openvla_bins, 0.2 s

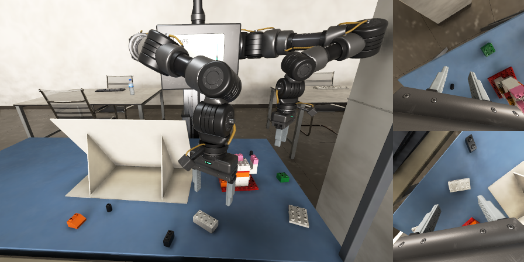R 43 164 486, 2 92 39, -83 -20 52, 84. L 336 39 731, 2 92 38, -69 29 -66, 46. Base. Camera 436, -2 -92 -38

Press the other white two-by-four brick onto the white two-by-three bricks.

118 143 125 129 136 131 196 128 128 128 128 128 128 107 128 128 128
